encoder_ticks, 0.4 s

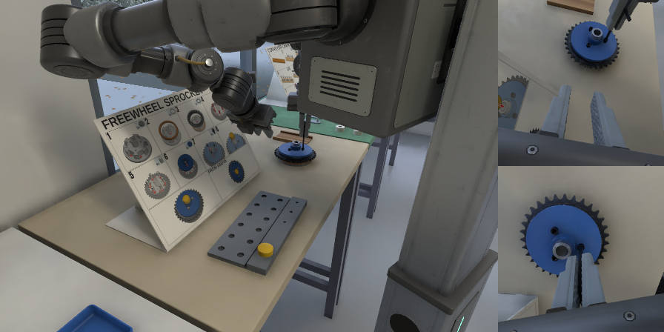R joints 97 16 -124 123 -59 -11 -118, 393 -147 977, 0 0 -100, -77 -63 0, 5. L joints 79 35 -113 136 -23 -39 -91, 374 38 1030, 24 -66 -71, -94 -34 0, 24. Torso joints 873. Base. Camera -264 600 1358, 70 -56 -45, -63 -78 0
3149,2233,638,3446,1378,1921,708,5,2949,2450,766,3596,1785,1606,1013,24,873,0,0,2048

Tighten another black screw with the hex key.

3123,2245,675,3444,1336,1913,1381,0,2950,2450,766,3595,1784,1607,1014,24,872,0,0,2048
